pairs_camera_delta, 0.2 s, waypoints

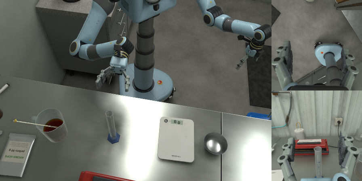R -93 -10 948, -19 81 -56, -98 -16 10, 95. L 609 -148 1350, 0 55 83, -83 46 -31, 104. Camera 1120, 0 -55 -83

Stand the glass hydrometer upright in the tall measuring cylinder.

R: position x=+4 y=-21 z=+6 rotation rx=+3.0 ry=+0.4 rz=-0.3 grip=+7 | L: position x=+0 y=+0 z=+0
